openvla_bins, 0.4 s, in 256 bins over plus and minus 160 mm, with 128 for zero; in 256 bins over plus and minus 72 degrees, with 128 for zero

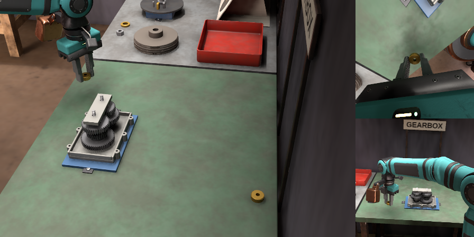R -258 -122 1224, 1 78 62, -68 47 -57, 27. Camera 1563, -1 -79 -62

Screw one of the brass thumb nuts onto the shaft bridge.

146 126 74 127 107 111 2
